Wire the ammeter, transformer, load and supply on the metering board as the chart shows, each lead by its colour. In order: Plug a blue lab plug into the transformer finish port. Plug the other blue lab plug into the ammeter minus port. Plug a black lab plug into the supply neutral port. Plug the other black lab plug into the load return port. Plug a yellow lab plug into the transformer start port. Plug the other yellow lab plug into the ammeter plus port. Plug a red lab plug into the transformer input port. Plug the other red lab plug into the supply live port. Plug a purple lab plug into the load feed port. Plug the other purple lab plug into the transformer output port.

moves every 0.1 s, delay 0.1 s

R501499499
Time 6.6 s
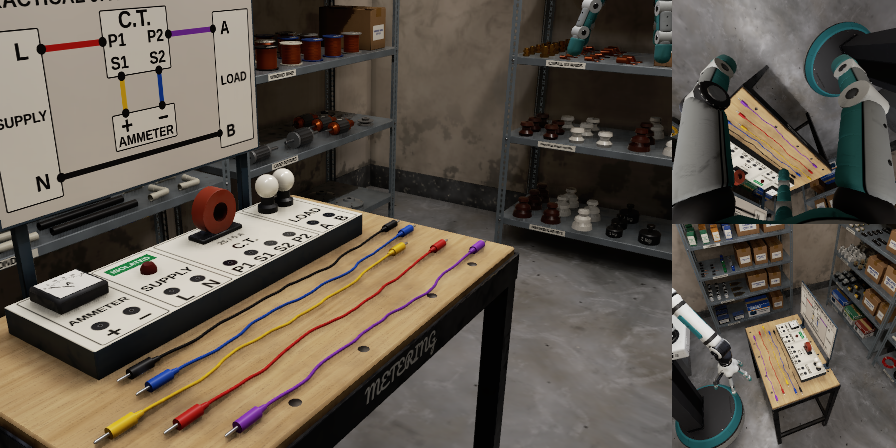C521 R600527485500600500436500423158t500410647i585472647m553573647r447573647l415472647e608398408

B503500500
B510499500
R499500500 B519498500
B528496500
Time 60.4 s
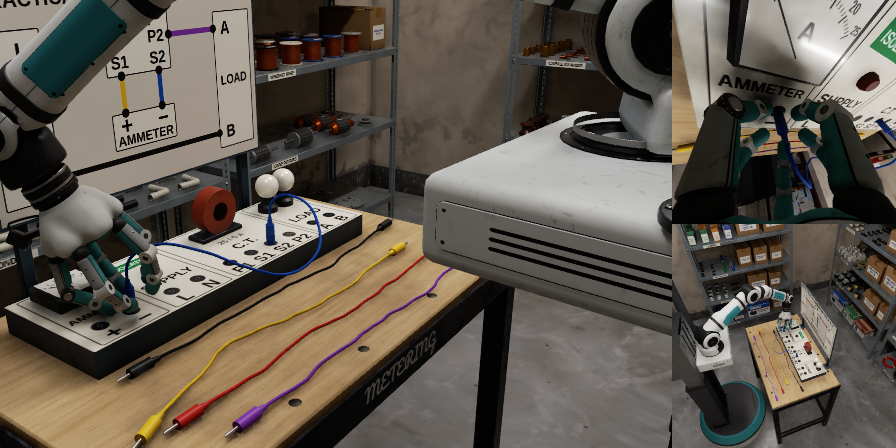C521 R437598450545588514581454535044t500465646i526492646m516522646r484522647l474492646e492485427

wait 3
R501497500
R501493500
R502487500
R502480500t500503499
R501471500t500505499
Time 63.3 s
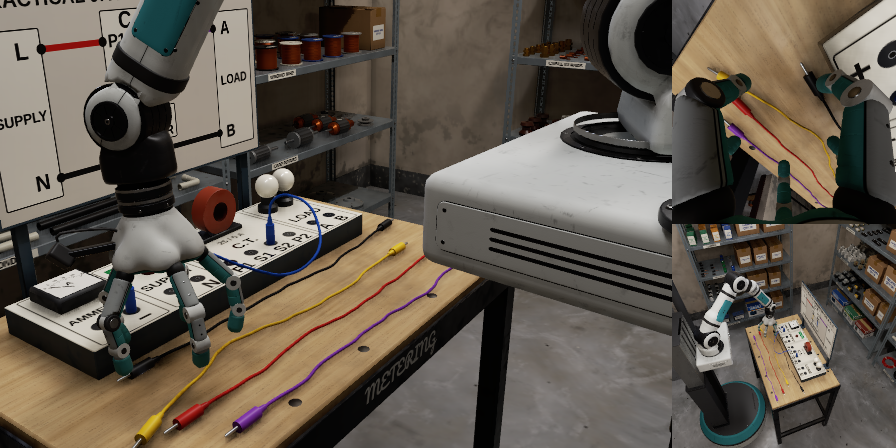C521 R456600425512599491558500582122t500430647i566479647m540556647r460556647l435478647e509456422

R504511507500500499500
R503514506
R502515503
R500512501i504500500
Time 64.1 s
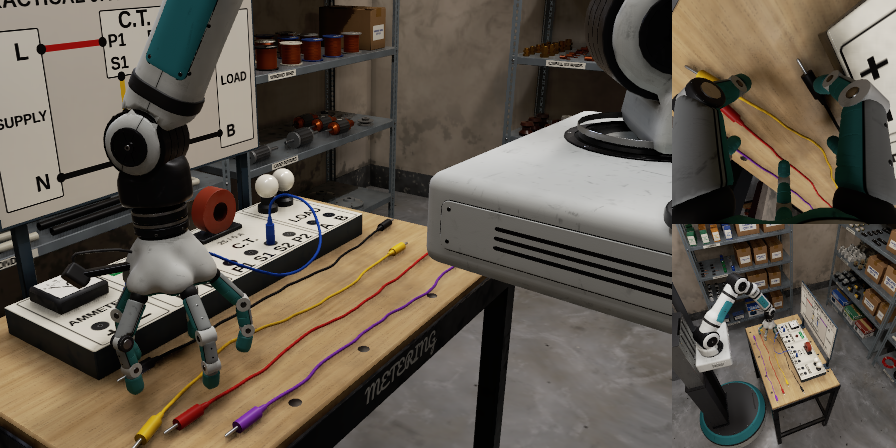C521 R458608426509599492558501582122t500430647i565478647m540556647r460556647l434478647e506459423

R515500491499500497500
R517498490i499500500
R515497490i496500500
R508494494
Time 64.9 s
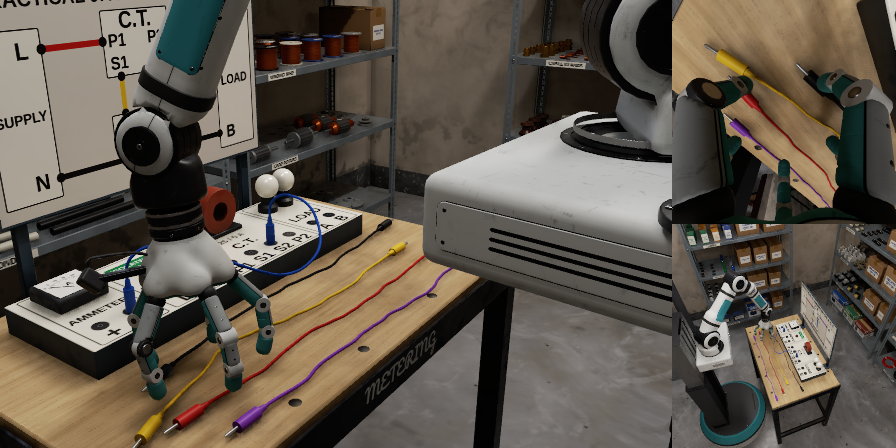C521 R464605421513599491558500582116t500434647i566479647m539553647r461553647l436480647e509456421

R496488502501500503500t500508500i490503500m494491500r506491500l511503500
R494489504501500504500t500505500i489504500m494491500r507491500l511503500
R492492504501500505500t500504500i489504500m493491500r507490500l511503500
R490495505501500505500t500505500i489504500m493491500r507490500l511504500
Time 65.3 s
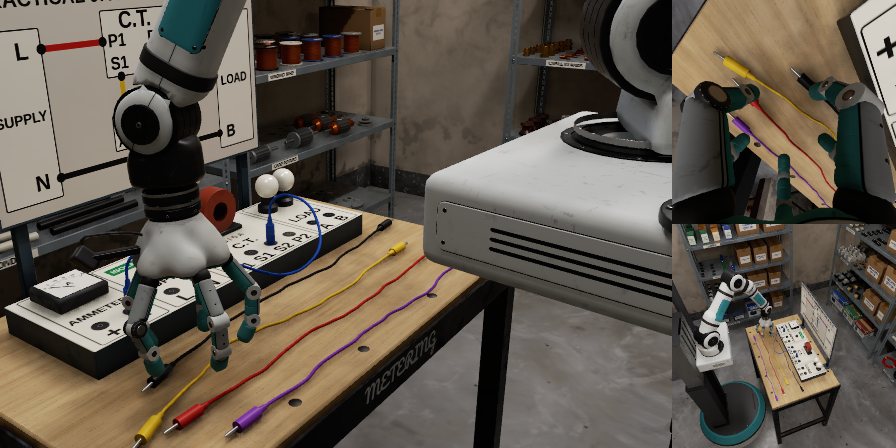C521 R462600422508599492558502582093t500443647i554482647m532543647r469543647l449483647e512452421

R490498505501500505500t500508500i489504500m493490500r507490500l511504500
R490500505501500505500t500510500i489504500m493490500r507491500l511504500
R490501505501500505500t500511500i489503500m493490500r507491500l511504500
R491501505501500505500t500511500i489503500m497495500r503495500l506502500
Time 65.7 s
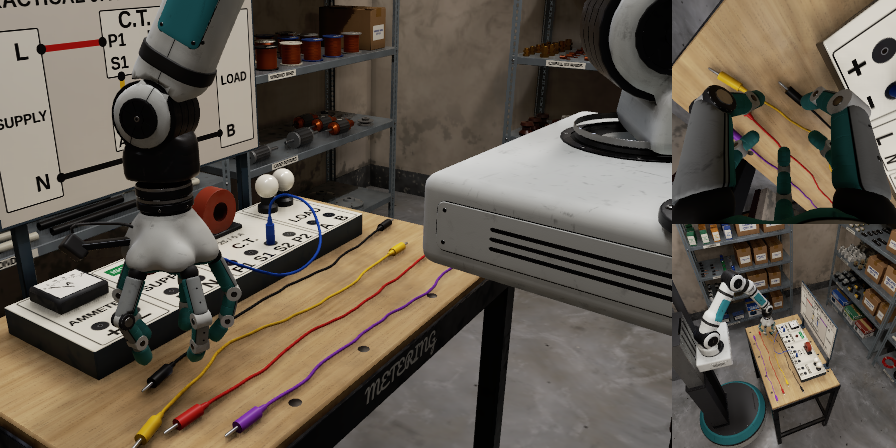C521 R456600425501600494557505582068t500453647i541487647m523532647r477532647l462488647e512452421

R493501504t500511500i495502500m497496500r503496500l506502500
R496501502500500502500t500506500i495502500
R498502501t500506500
Rt500503499i494502498m497495498r503496498l505501498
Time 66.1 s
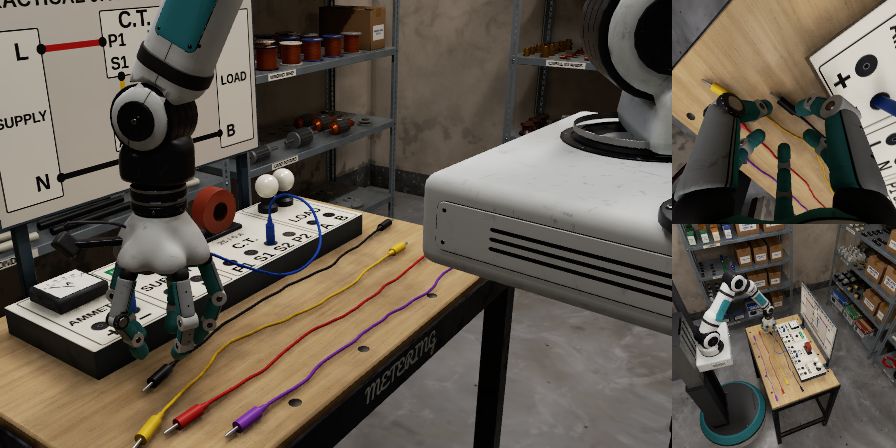C521 R453601426496600494557507582052t500465647i533490647m520527647r481527647l469490647e511453422

Rt500502500i499500500m500499500r500499500l500500499
hold
hold
R500502502500495501500m500501500r500501500
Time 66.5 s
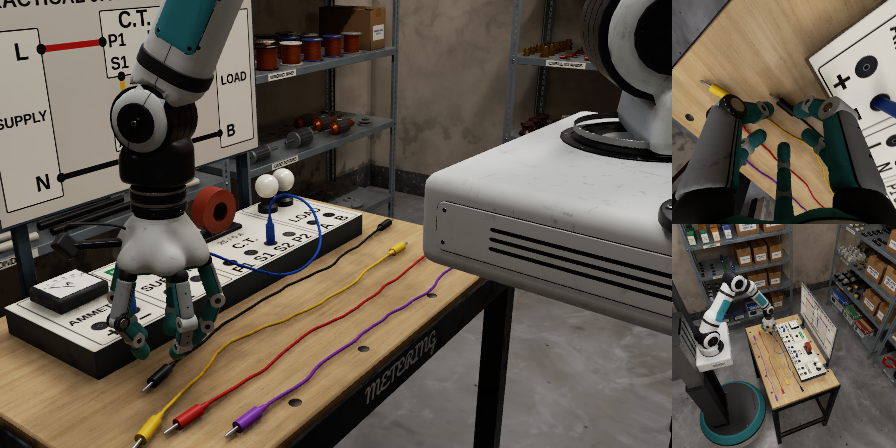C521 R453601426496600494557507582048t500467647i531490647m519525647r481525647l470490646e511453422

R499505503500490501500r500501500
R499506503500489500500
R498506503500489500500
R498505503500488501500
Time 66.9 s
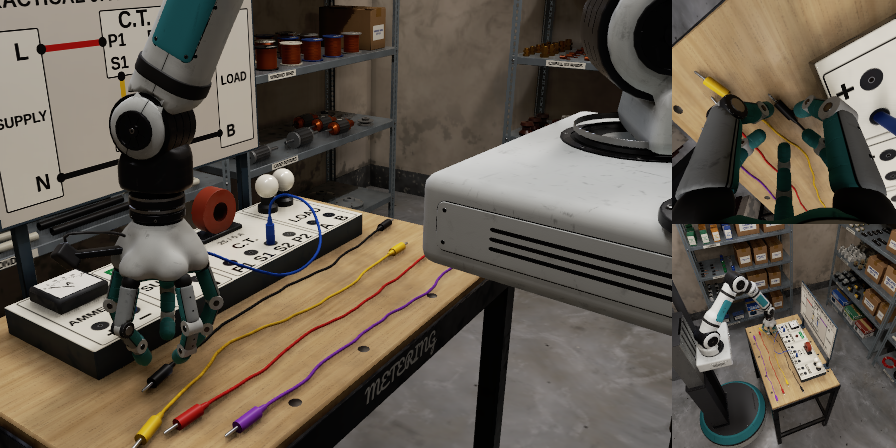C521 R452604427497600494545507589049t500467647i531490647m519526647r481526647l469490646e509455423

R499506503500489500500
R500509502500494500500
R501513500
R501512500
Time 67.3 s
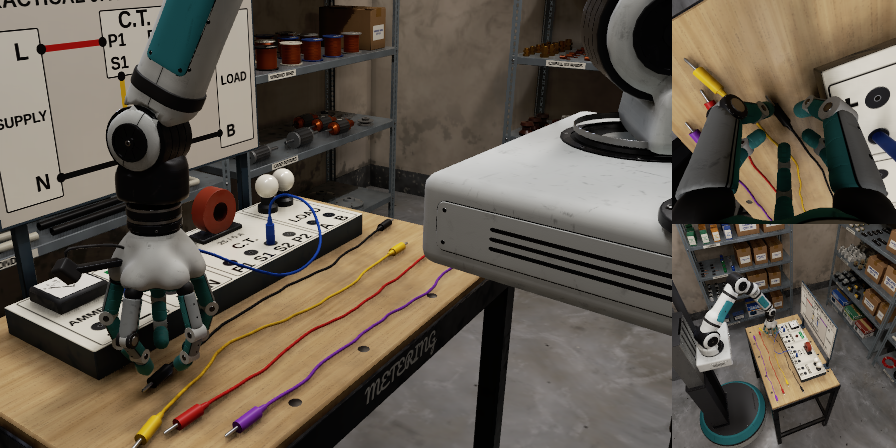C521 R451608428497600493534507594049t500467647i531490647m519526647r481526647l469490646e507458424

R501509500
R502507500
R501504500
R501502500
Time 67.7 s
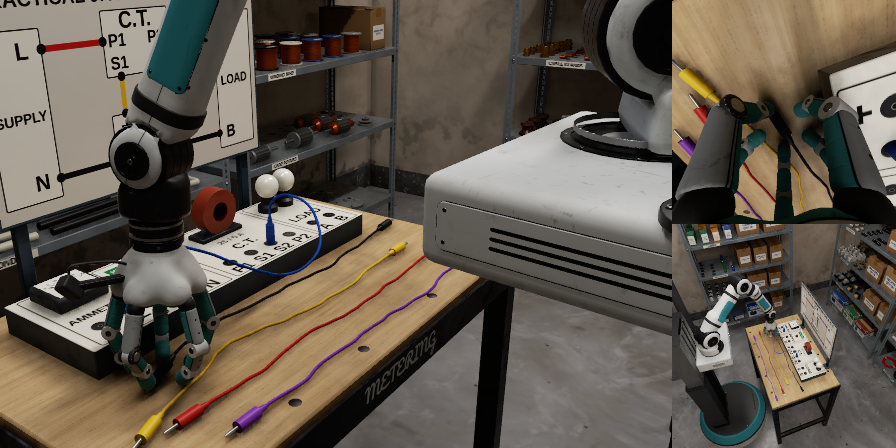C521 R451612428497600493534508594049t500467647i531490647m519526647r481526647l469490646e504461424

hold
Rt500504500i496501500m498497500r502497500l502501501
Rt500505500i495502500m497496500r503496500l504501500
Rt500505500i494502500m497496500l504501500
Rt500506500i494502500m497496500r503496500l505502500
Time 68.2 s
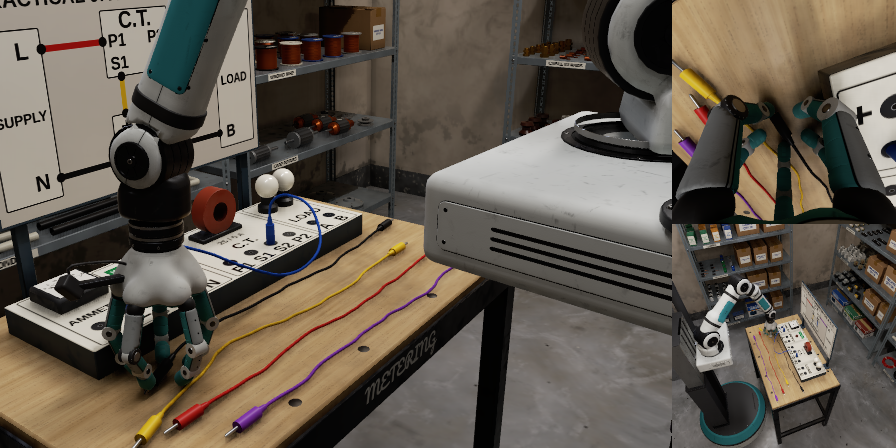C521 R451612428497600493533508594045t500469647i528491647m517524647r482524647l470491647e504462424

Rt500506500i494502500m497496500r503496500l505501500
Rt500502499i494502499m497496500r503496500l505501500
Ri494502500m497496500r503496500l505502500
Ri495502500m497496500r503496500l505502500
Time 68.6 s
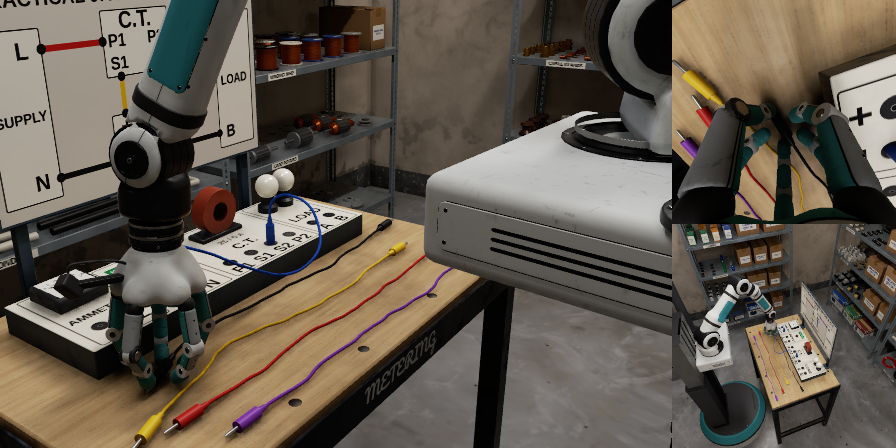C521 R451611427497600492533509594036t500470648i521493647m514520647r486520647l476492647e504461424

Rt500501500i495502500m497495500r503496500l505502500
Rt500501500i494502500m497495500r503496500l505502500
Ri494502500m497495500r503495500l505502500
Ri494502500m499499500r503495500l505502500
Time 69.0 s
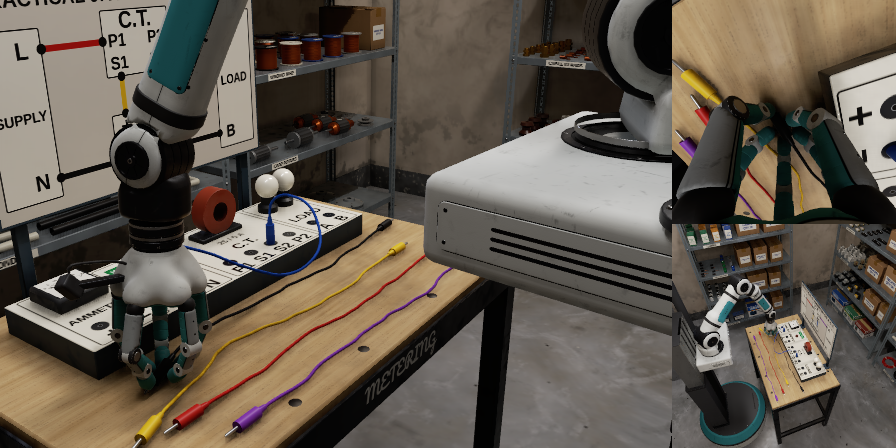C521 R451612428497600492533508594030t500469647i515495647m511515647r489516647l482494647e504462424

Ri494502499r500500499l506502499
Ri498500499l506502500
R501500500t500503499i496501498m498498498r503497498l502500499
R502495501t500506498i491502495m495493496r506492496l506501496
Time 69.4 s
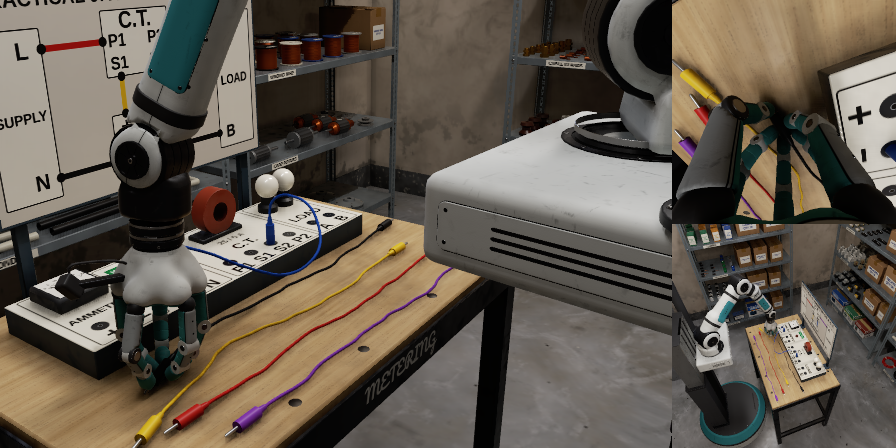C521 R451612428497600492534508594029t500468647i512496648m510514648r489515647l486496647e504461424

R502486501i490503495r506491496l507501495
R501476500r506493496l507502496
R502478499
Rt500506498l506502497
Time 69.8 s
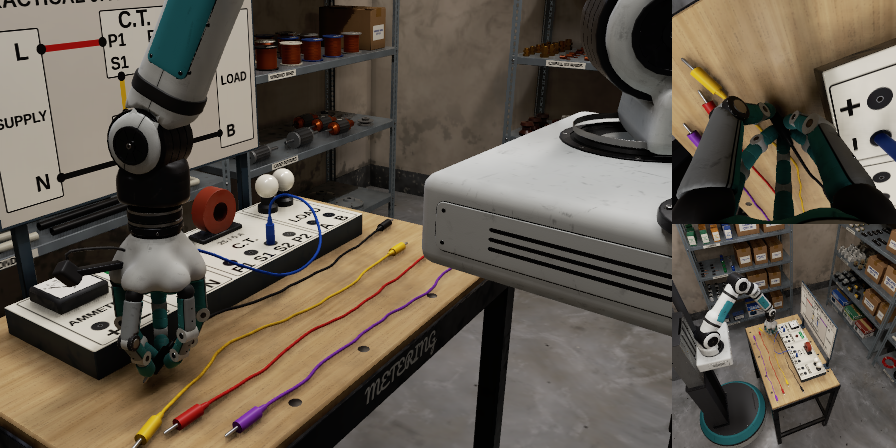C521 R451606428497600493534508594026t500469647i511496648m509512647r490513647l487496647e507458424

hold
hold
hold
R504488508t500511495i484505490m491489492r510487492l514504492
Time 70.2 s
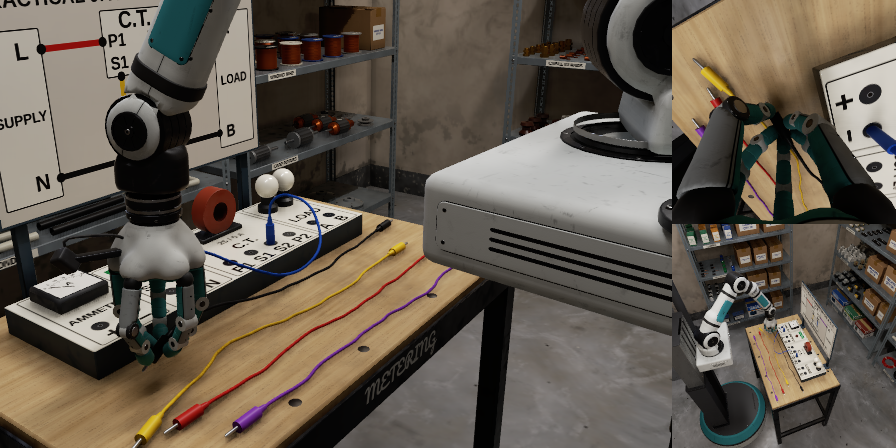C521 R451604428497600493534507594026t500470647i511497648m510512647r490513647l487496647e509456423

R506475517501501500500t500519491i474508481m485481484r516479483l523507483
R507463525504507498500t500524487i467510473m481475477r520473476l530509476
R507455530507515496500i468510474m482476478
R501452532511521494500t500513493m487481483r515481482l529509478
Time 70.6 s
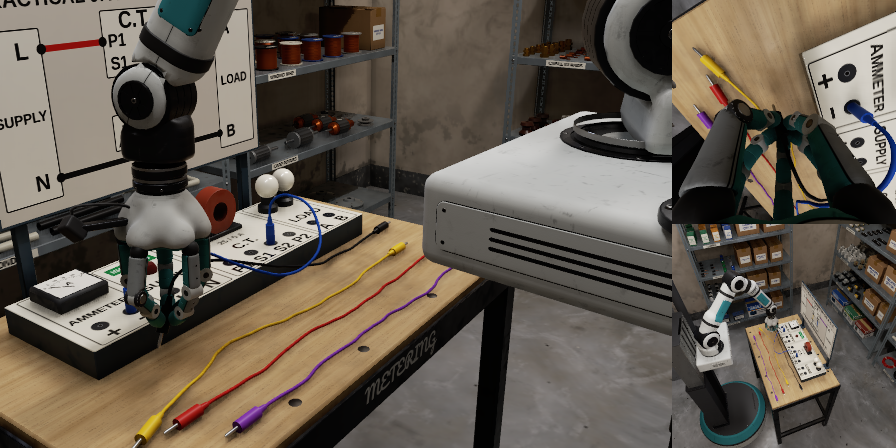C521 R453594435498600496538505592007t500480642i509498646m503506642r495506643l489497645e515450425

R495453534513526491500
R490460539513528489500
R486470545512528488500i468509474
R485490548511528487500
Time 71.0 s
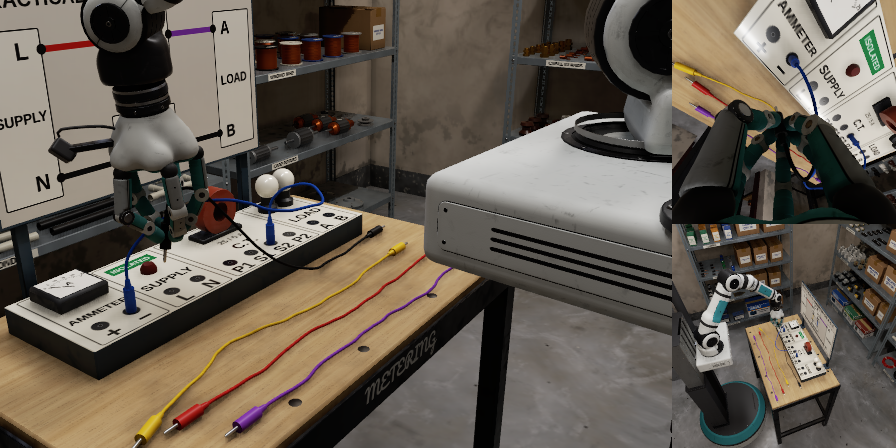C521 R451575450511599511568484572007t500480643i510498646m504506642r494505643l489497645e519446426

R486510546509527487500
R491528532506520490500
R496536517504511494500
R500532506502505497500
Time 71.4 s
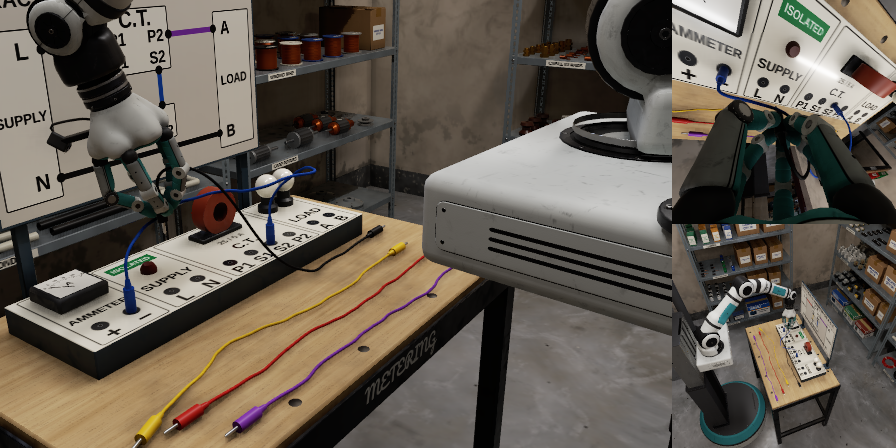C521 R445577469534593515584463539007t500480643i510497647m504506642r494505643l489497645e506463434

R501523501
R501512500
hold
hold
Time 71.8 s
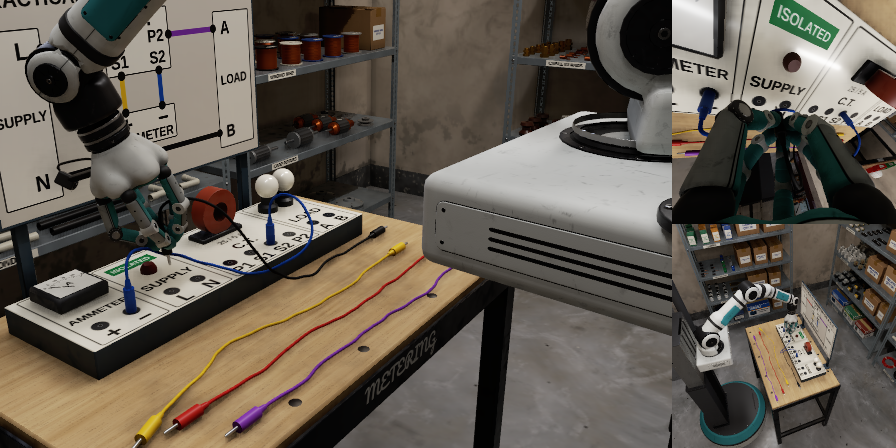C521 R445588470537592515585460534007t500480643i510498647m504506642r494505643l489497645e501471436

hold
hold
R508502503500500503500
R514506507500500505500
R518507509499500506500
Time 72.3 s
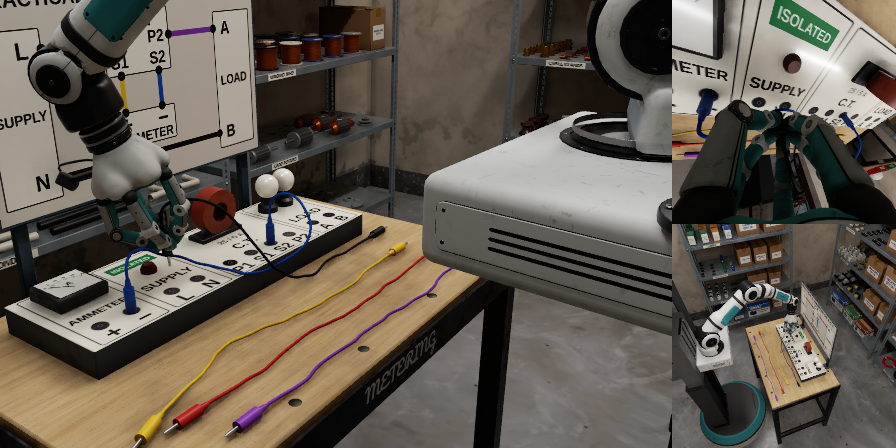C521 R446589471536592515586461534007t500480643i510497647m504506642r494505643l489497645e502470436

R518508508499500506500
R514507505500500504500
R510507501
R507506499
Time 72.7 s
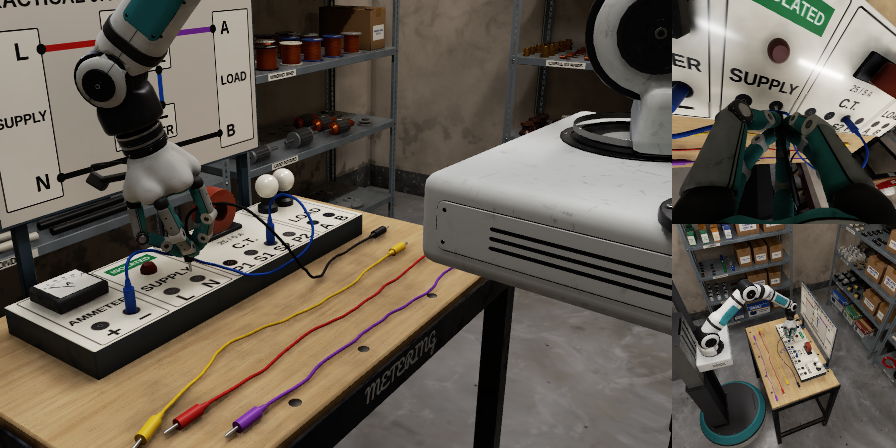C521 R452593474529595514588468535007t500480643i510497647m504506642r494505643l489497645e506465439

R506506500
R505505500
R503504500
hold
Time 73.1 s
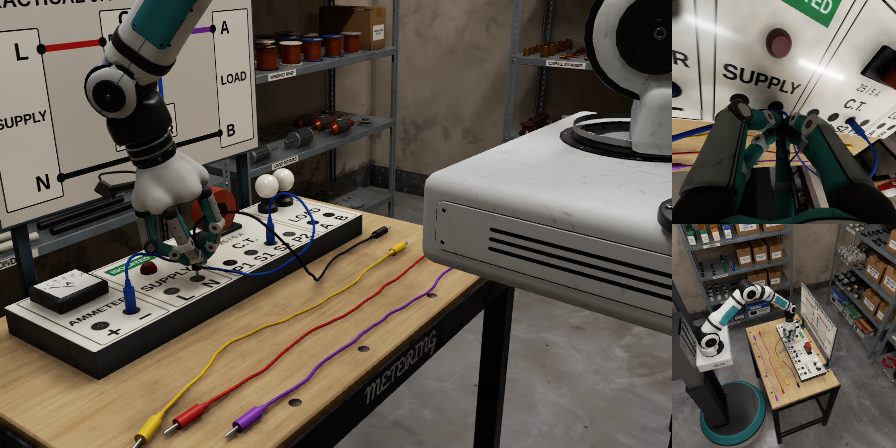C521 R454596474528595514588468535007t500480643i510497647m504506642r494505643l489497645e505466439

hold
hold
R501504500
R500508500
R501510500
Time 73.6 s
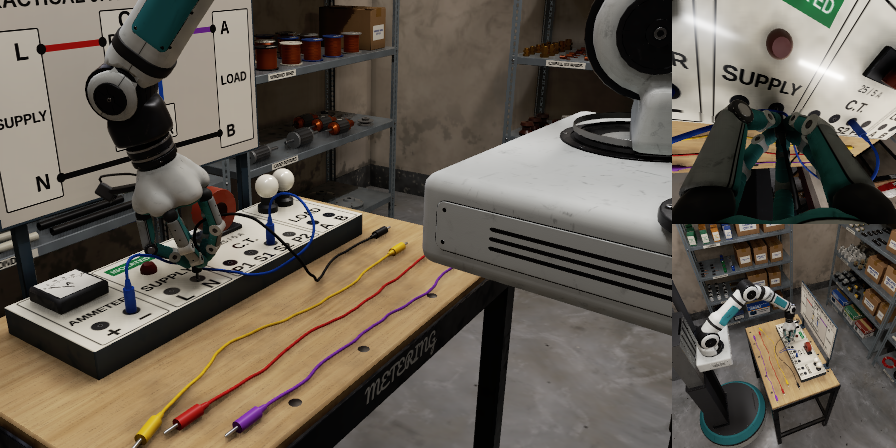C521 R454597474528595514588469535007t500480643i510498647m504506642r494505643l489497645e505466439

R502510500
R502510500
R501510500
hold
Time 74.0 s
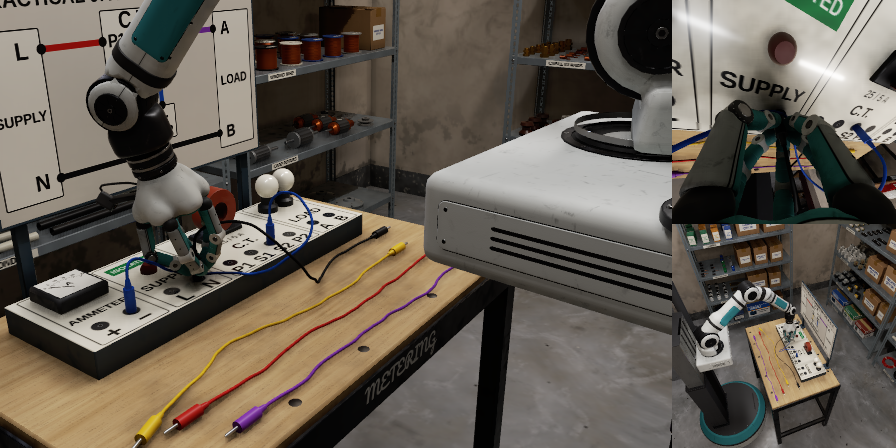C521 R454600474528595514588469535007t500481642i510498646m504506642r494505643l489497645e504468440

R502507500
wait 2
R502503500
R502499500
R502497500i468509474m486480482r516480480l529508477
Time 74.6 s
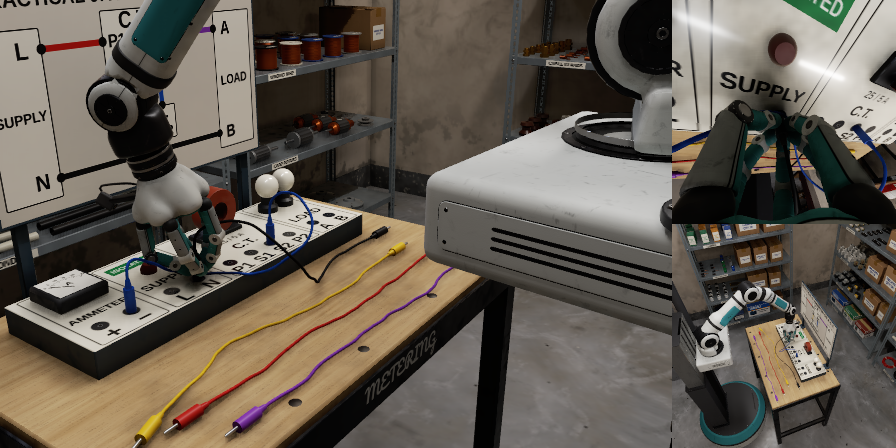C521 R454600474528595514588469535007t500481642i510498647m504506642r494505643l489497645e504468440

R502496500
hold
hold
R501500500
R501503500t500514492r516481481l529509477
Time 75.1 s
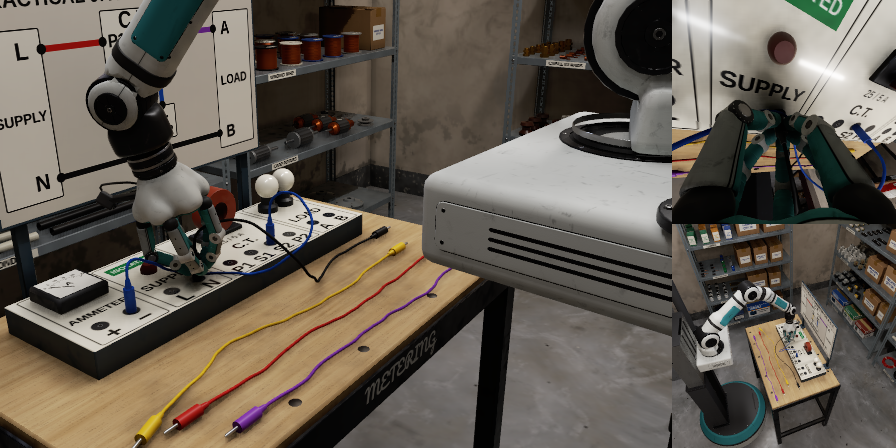C521 R454600474528595514588468535007t500480643i510498647m504505643r494505643l489497645e504468440

Rt500509495i478506482m491488489r510489488l520506485
Rt500500501i499499495m503504499r499504499l501500496
Rt500493504i514494500m511515504r491515503l487495501
Rt500492504i516493500m511515504r490516503l486495501
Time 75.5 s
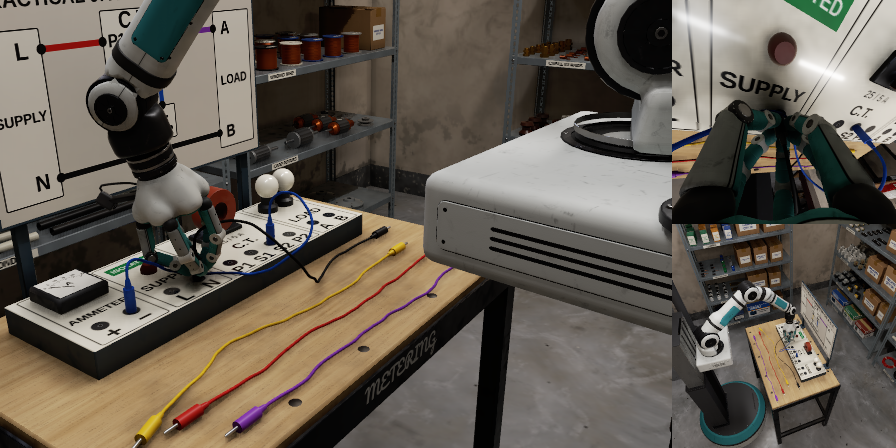C521 R454600474528595514588469535009t500480643i511498646m505507642r494507643l488497645e504468440

Rt500492504i515494502
Rt500494502i507497501l494498501
Ri502499501r499502501
Rt500495502
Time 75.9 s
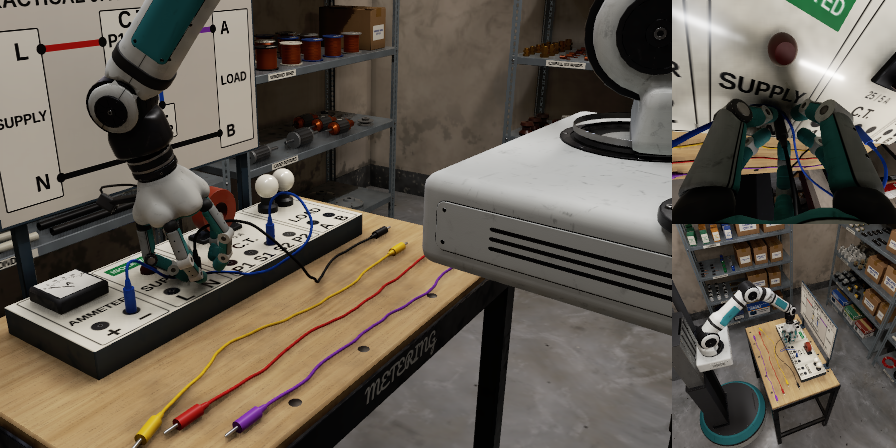C521 R454600474528595514588468535036t500474646i526491647m515521646r484522646l475492646e504468440

R499499499t500495502
R498497499
R499498499
hold
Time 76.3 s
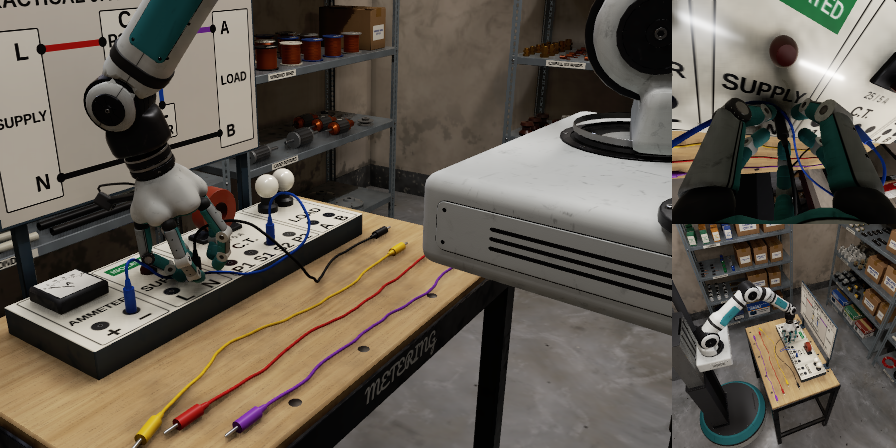C521 R453600474528595514588468535039t500471648i526491647m516522646r484522647l474492646e504468440

Rt500498500
hold
R501499500t500499500
R501496500
R501492500
R502482500t500502499
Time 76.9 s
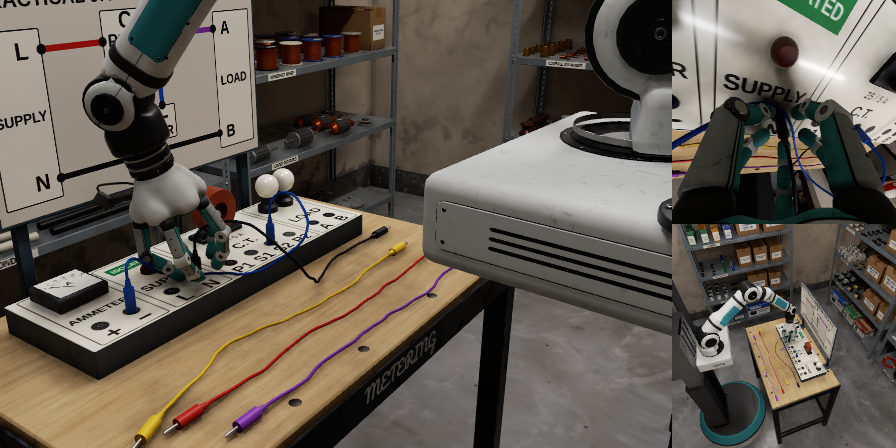C521 R453599474529595514588468535040t500470647i526491647m516522646r484522647l474492646e504468439

R502470500t500500499i502500499m502502500r498502500l498499500
R505456502500498501500t500497499i505499499m504505500r496505500l494498500
R510448504499493501500t500492500i508498500m506507500r495507500l491497500
R521455509499481501500t500490500i510497500m506509500r494509500l489496500
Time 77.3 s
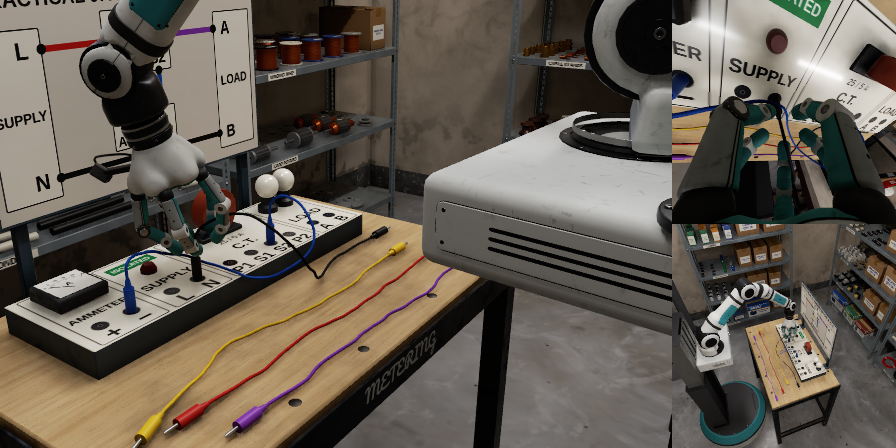C521 R454587474528595515588469536043t500470646i528491646m517524646r483524646l472491646e509460438

R530470514500469502500t500489500i511496500m507509500r493509500l489496500
R533484516499463503500t500489500i511496500m507510500r493510500l489496500
R532493515498461503500t500489500i512496500m507510500r493510500l489497500
R531498515498461503500t500489500i511496500m507510500r493510500l489497500
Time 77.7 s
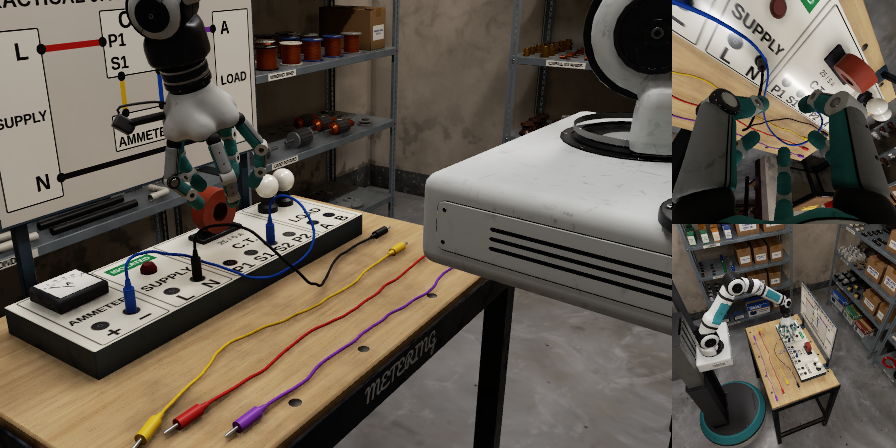C521 R464573480516596523567473569069t500457646i540487646m525534646r475534647l460487646e525445435

R530499515498462503500t500489500i511496500m507509500r493509500l489496500
R527499513498466502500t500489500i511496500m507509500r493509500l489496500
R524499512498470501500t500489500i511497500m507509500r493509500l489496500
R522499511498472501500t500489500i512497500m507510500r493510500l489496500
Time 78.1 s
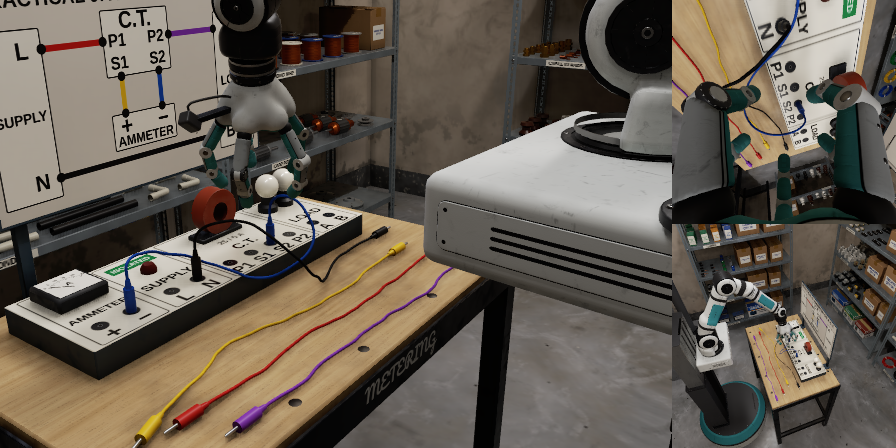C521 R478572487497597523514478597101t500441647i555482647m534547647r466547647l445482646e540436436

R521499510498474501500t500491500i510497500m506508500r494508500l491497500
R519499510498475501500t500495500i506498500l494498500
R519499510498476500500
R519499510498476500500
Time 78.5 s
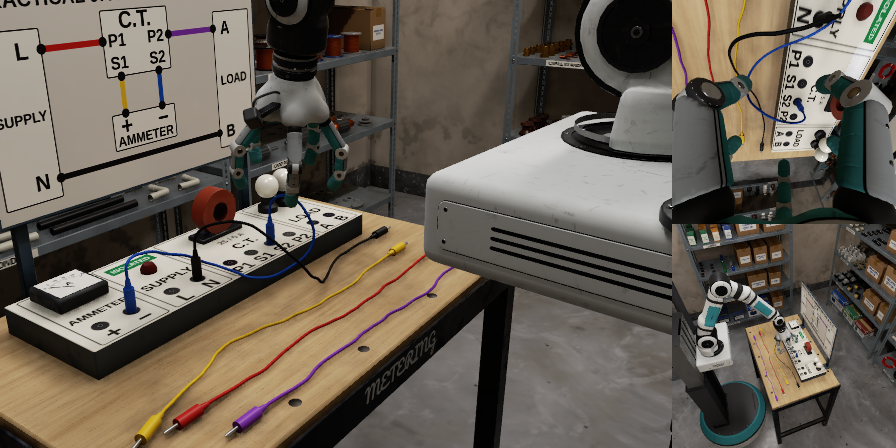C521 R485572491488598517480481596121t500431647i565479647m541555647r460555647l435479647e545435437

R519500510498476500500
R518500510498476500500
R519501511498474499500
R521502513498471499500
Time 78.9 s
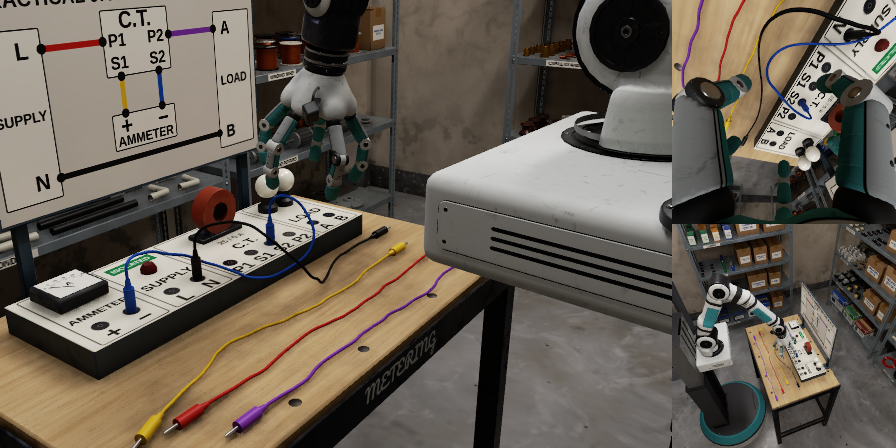C521 R492572495483598509447483583122t500431647i566479647m541556647r459556647l434478647e549434441

R522503515497469499500
R523503517497466498500
R525505519498462497500
R524507521498460497500
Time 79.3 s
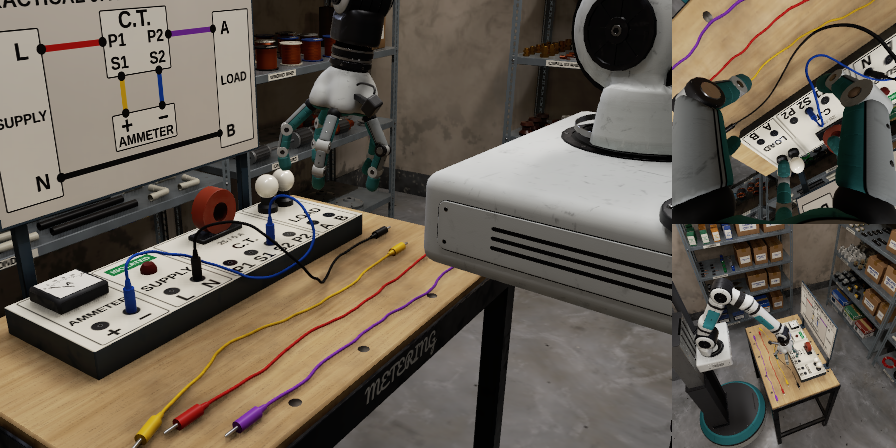C521 R501574502484599496414488549122t500431647i566479647m541556647r459556647l434478647e551437448

R523508521498460497500
R523508521499461496500
R522508522499461496500
R521509522500461496500
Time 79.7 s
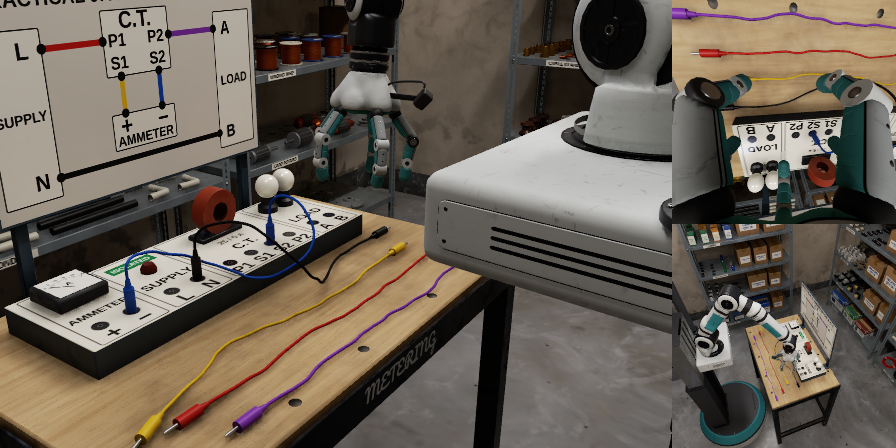C521 R512578511494599486401493491122t500431647i566479647m541556647r459556647l434478647e550442458

R521511521501461496500
R523515521501461496500
R523521522501464497500
R518529518501475498500
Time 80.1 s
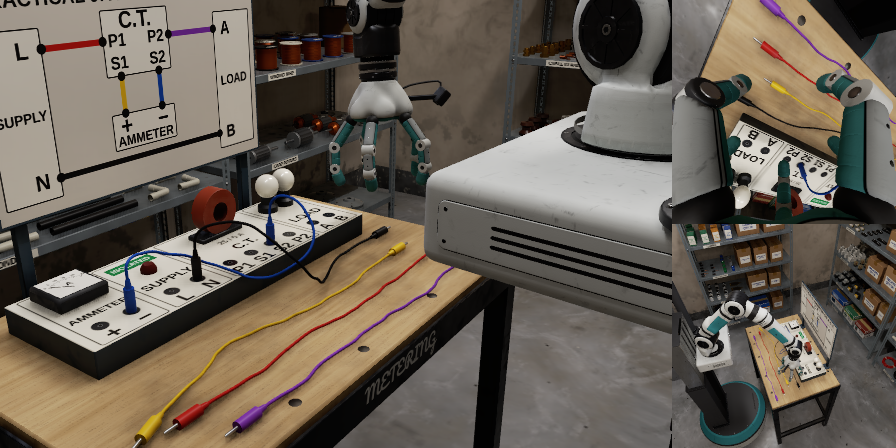C521 R522583521508599487423498436122t500431647i566479647m541556647r459556647l434478647e548448466

R513535513502486498500
R508531506
R503522501501499500500
R501511499
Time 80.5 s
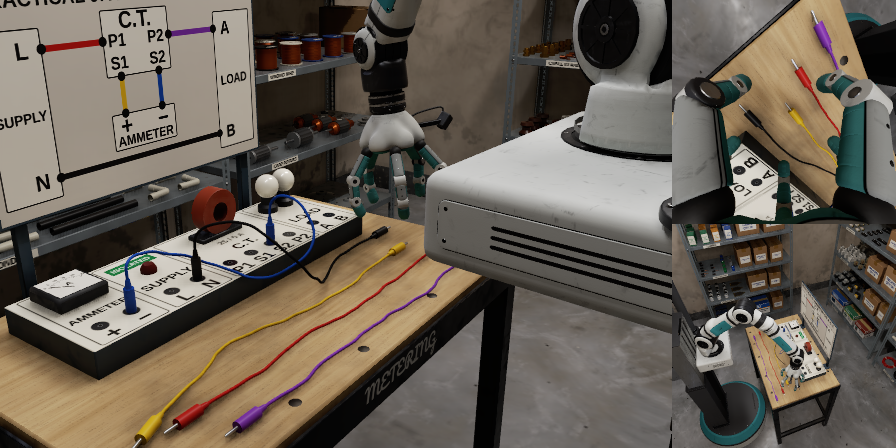C521 R528597528514599490443500418122t500431647i566479647m541556647r459556647l434478647e547457474

R500503499
hold
hold
hold
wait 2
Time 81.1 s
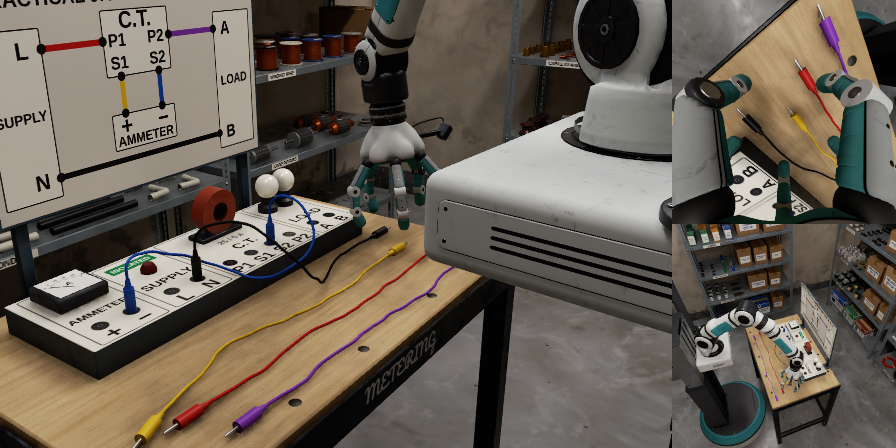C521 R528600528513599491443500418122t500431647i566479647m541556647r459556647l434478647e546459476

R500499499
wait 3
R499506496
R497512494500500501500
R498515496
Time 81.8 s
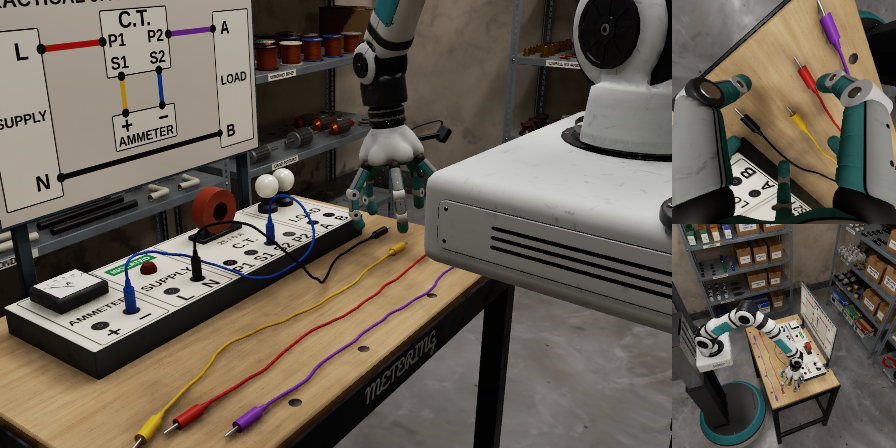C521 R527602527513599491443500418122t500431647i566479647m541556647r459556647l434478647e546459476

R500515499
R501512499
R501508499
R503504498
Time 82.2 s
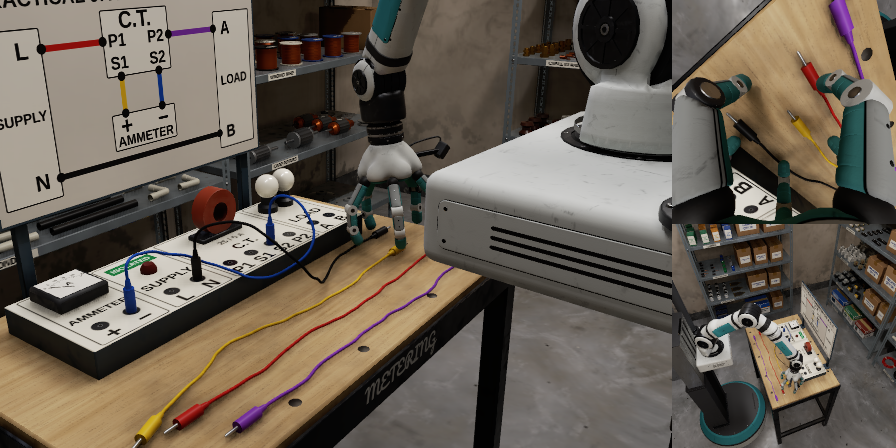C521 R527608526513599491443500418122t500431647i566479647m541556647r459556647l434478647e544463478

R505500496
R507499494
R509499494
R509499493
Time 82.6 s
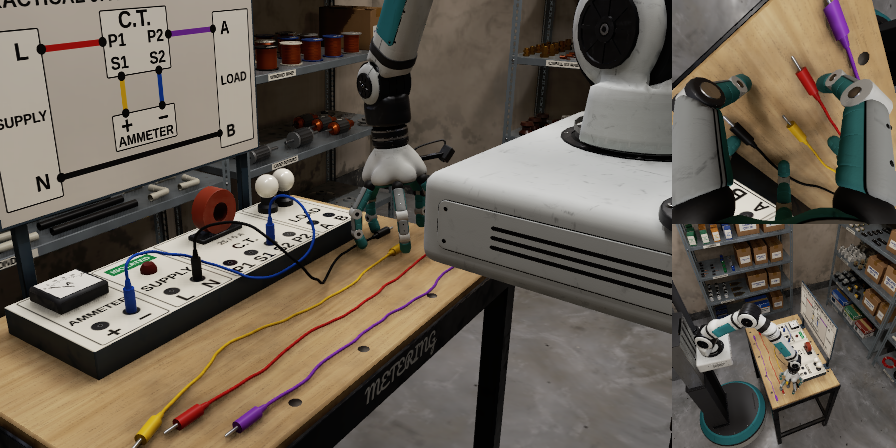C521 R529609525513599491443500418122t500431647i566479647m541556647r459556647l434478646e545463478

R508498494
R505495496
R502490499t500504500i498500500m499499500r501499500
R500487500t500507500i495501500m497496500r503496500
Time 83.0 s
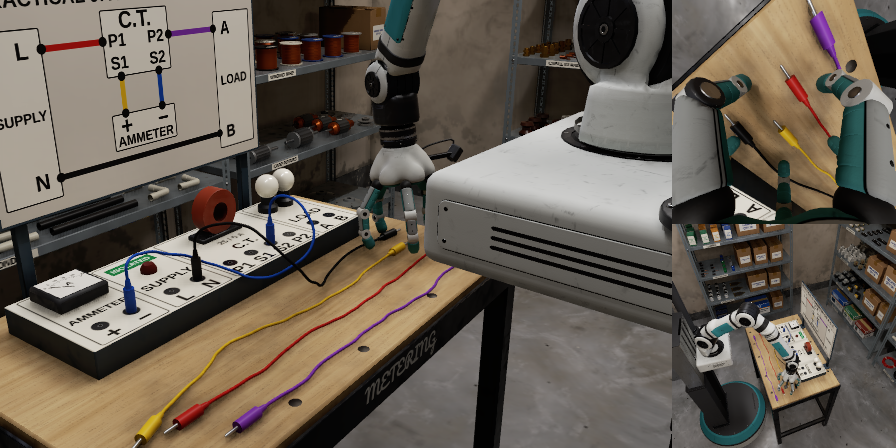C521 R531608523513599491443500418122t500431647i566479647m541556647r459556647l434478646e546461477

R499487500t500510500i492503500m495493500r505493500
R498487502501500501500t500509500i490503500m493491500r506492500
R497487504503500501500t500506500i489504500m493491500r507491500
R495490505504500502500t500504500i489504500m493491500r507491500
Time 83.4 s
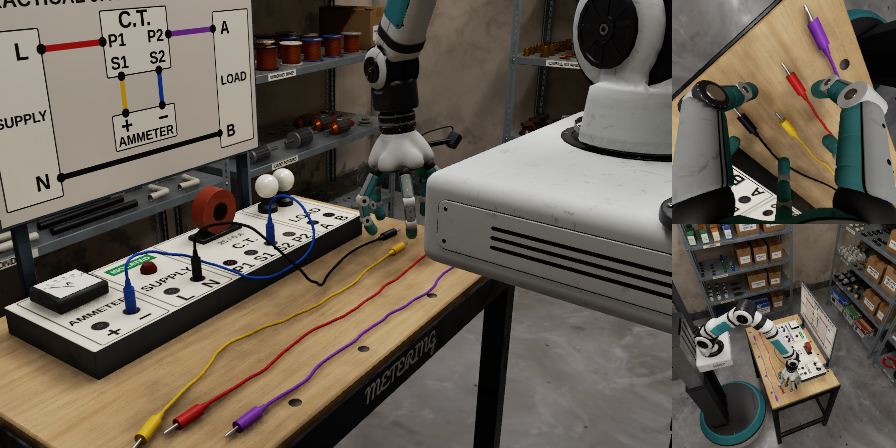C521 R531602524512599492442501418103t500442647i557481647m535548647r464549647l434478646e547457475

R493492507504500503500t500503500i489504500m493491500r507491500
R493496508504500502500t500505500i489504500m493491500r507491500
R492498509505500502500t500508500i489503500m493490500r507490500
R492500509505500503500t500510500i489503500m493490500r507490500
